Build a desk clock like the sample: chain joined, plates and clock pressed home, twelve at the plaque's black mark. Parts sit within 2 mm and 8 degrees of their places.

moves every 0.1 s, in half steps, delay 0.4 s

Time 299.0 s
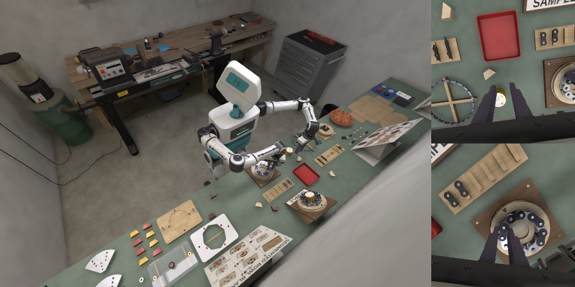C552 R596793417500600501402500522020e527720386 L647774441499600500416499446032e660723512

hold
hold
hold
hold
hold
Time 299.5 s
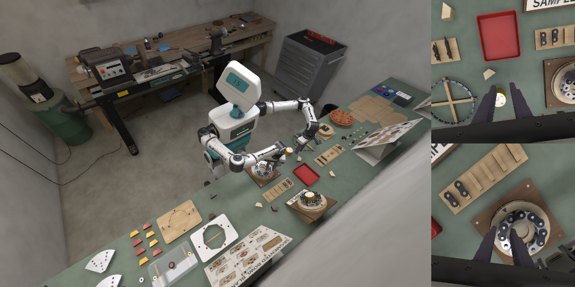C552 R596793417500600501402500522035e527720386 L647774441499600500416499446032e660723512

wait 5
R498486500 L500500500500500500497
R496470499500498500500
R491460495 L500500500500500500507
R485456492500496500500
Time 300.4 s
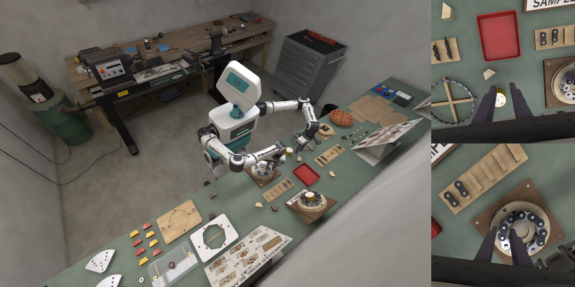C552 R596793417500600501402500522030e527720386 L647774441499600500416499446032e660723512

R473462484500492500500 L500500500500500500515
R460472473500488500500
R447482467500484500500e449486471 L500500500500500500494
R440488464500482502500e441488470 L500500500500500500494
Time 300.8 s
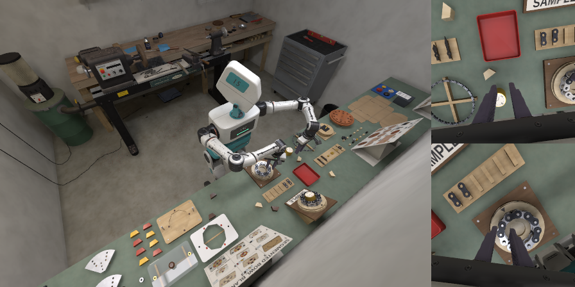C552 R594785416500600501402500520030e525716385 L647774441499600500416499446029e660723512

R438492464500482502500
R438492462500482502500 L498500498
R438492462500482500500 L492502483500500500494
R438494462500482500500 L483508466
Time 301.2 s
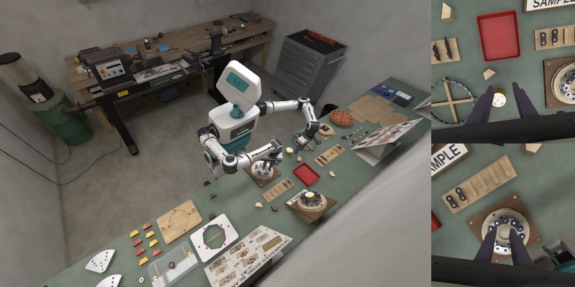C552 R585781411501600500401501510030e517714380 L647774441499600500416499446044e660723513

R438494462500482502500 L473514449500502500494
R438492462500482502500 L467518438500504500496
R436492463500482502500 L464520430
R436492463500482502500e432498494 L461520427500502498500
